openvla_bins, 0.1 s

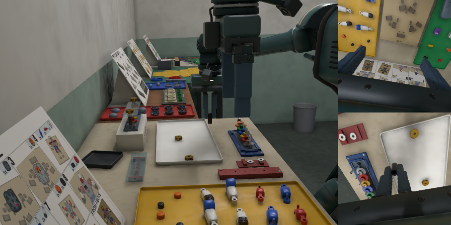R 124 4 1094, 3 97 26, -100 3 -1, 12. L 98 -21 540, 4 97 26, -1 26 -97, 110. Base. Camera 429, -4 -97 -26

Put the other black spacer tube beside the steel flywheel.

142 127 129 128 128 128 1 128 128 128 128 128 128 255 128 128 128
